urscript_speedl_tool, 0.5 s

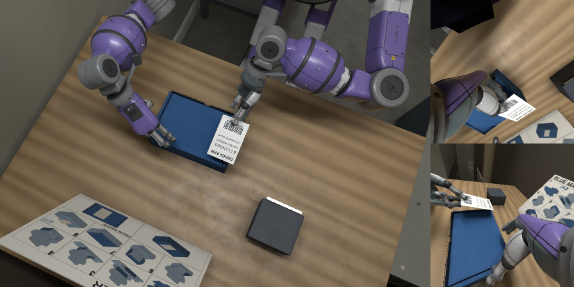R -156 859 323, 23 95 20, 47 7 -88, 96, tips 15 -12 123, 24 105 125, 6 107 125, -10 40 66. L 48 849 321, -52 32 -79, -12 -95 -30, 0, tips 15 -40 124, 24 -51 125, 6 -51 124, -10 -43 55. Base. Camera 1792, -1 96 29, 100 1 0

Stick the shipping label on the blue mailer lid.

speedl(in_tool([0.037, -0.009, 0.007, 0.06, 0.02, -0.01]), a=5) # right
rq_move(1) # right
set_thumb([0.000, 0.000, 0.000]) # right
set_index([0.000, 0.000, 0.000]) # right
set_middle([0.000, 0.000, 0.000]) # right
set_ring([0.000, 0.000, 0.000]) # right
speedl(in_tool([-0.121, -0.025, 0.010, 0.06, 0.00, -0.02]), a=5) # left
rq_move(254) # left
set_thumb([0.000, 0.000, 0.000]) # left
set_index([0.000, 0.000, 0.000]) # left
set_middle([0.000, 0.000, 0.000]) # left
set_ring([0.000, 0.000, 0.000]) # left
set_base([0.000, 0.000, 0.000])
